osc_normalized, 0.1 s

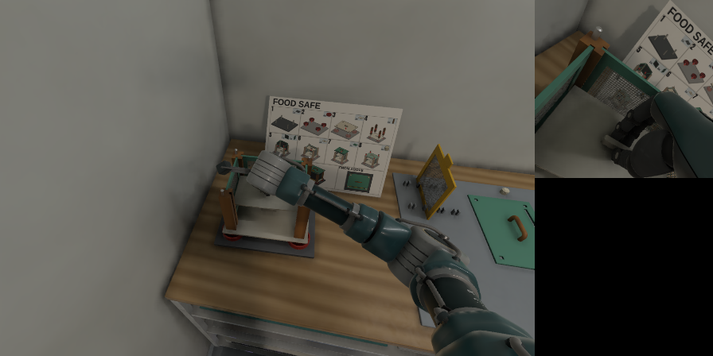R 582 -50 154, 4 2 -100, 97 -25 3, 5, tips 14 37 125, 24 56 126, 6 57 125, -10 42 56, -22 42 51. Base. Head -5 49. Camera 132 -10 716, 66 -5 -75, -8 -100 0

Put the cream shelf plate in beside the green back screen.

[0.000, 0.000, 0.000, 0.000, 0.000, 0.000, 0.81, 0.000, -0.014, 0.000, 0.003, 0.008, 0.000, 0.003, 0.007, 0.001, 0.000, 0.000, 0.000, 0.000, 0.000, 0.000, 0.000, 0.000, 0.000, 0.000, 0.000]
